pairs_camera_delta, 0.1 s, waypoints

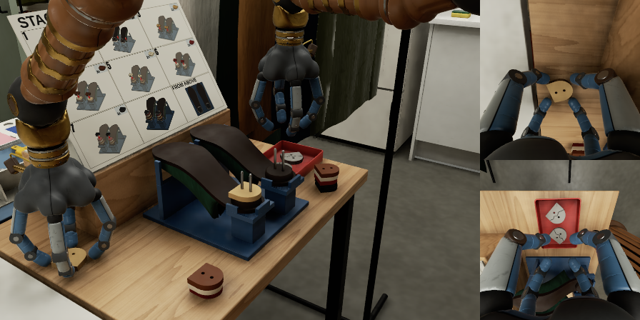R 106 -86 1100, 1 90 44, 18 43 -89, 59, tips 0 -39 179, 40 0 178, 0 40 179, -39 0 178. L -298 162 842, 1 90 44, -23 -42 88, 62, tips 0 41 179, 41 0 178, 0 -41 179, -41 0 179. Camera 529, -1 -90 -44

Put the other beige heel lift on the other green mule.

R: position x=+0 y=+0 z=+1 thumb thumb_x=+0 thumb_y=+0 thumb_z=+0 index index_x=+0 index_y=+0 index_z=+0 middle middle_x=+0 middle_y=-1 middle_z=+1 ring ring_x=+0 ring_y=+0 ring_z=+0 | L: position x=+0 y=+2 z=+1 rotation rx=+0.1 ry=+0.0 rz=+0.0 grip=-5 thumb thumb_x=+0 thumb_y=-4 thumb_z=+0 index index_x=-4 index_y=+0 index_z=+0 middle middle_x=+0 middle_y=+4 middle_z=+0 ring ring_x=+4 ring_y=+0 ring_z=+0
